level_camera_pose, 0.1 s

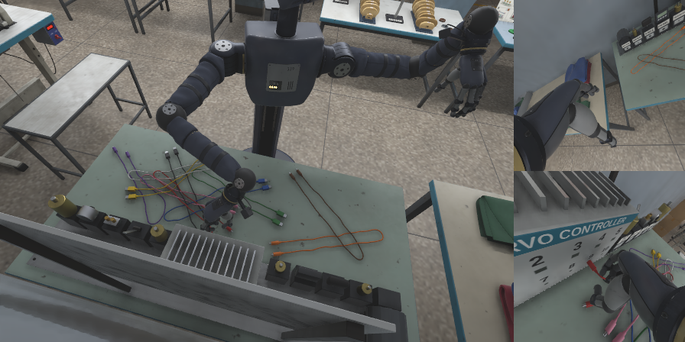R -87 805 311, 7 98 -20, -96 1 -28, 10, tips 17 29 106, 18 65 107, 7 43 74, -10 41 66, -22 39 59. L 641 487 637, 0 100 0, -6 0 100, 96, tips 15 12 123, 21 -106 124, 4 -106 125, -13 -107 122, -28 -104 102. Base. Camera 862, 4 82 57, 100 -5 0
R478701328507598480404501472010t500500500i500500500m500500500r500500500l500500500 L660622409500600500494500600096t500500500i500500500m500500500r500500500l500500500 B500500500

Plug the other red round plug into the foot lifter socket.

R479701329510598480409501459010t500499500r500500499
